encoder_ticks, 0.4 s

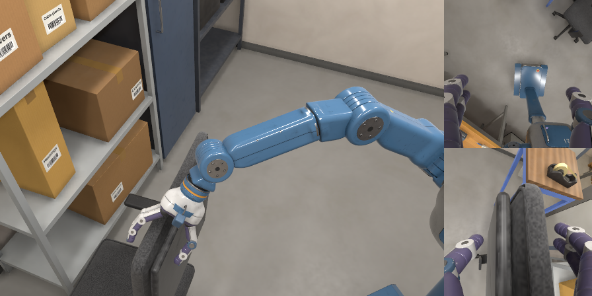R joints 130 10 52 15 -40 15, 822 -277 394, 63 16 -76, 68 -59 44, 97, tips 0 -57 146, 12 57 147, -12 57 147. L joints 155 0 44 0 -110 90, 551 225 623, 0 0 -100, 0 -100 0, 126, tips 0 75 145, 12 -74 147, -12 -74 147. Torso joints 844. Camera 894 182 1188, -29 -62 -73, -92 40 3
3525,2157,2642,2214,1597,2224,97,0,-57,146,12,57,147,-12,57,147,3815,2048,2553,2048,797,3072,126,0,75,145,12,-74,147,-12,-74,147,844

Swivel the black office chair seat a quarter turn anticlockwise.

3521,2157,2639,2217,1600,2221,95,0,-57,145,12,56,146,-12,56,146,3814,2048,2552,2048,797,3072,126,0,75,145,12,-74,147,-12,-74,147,844
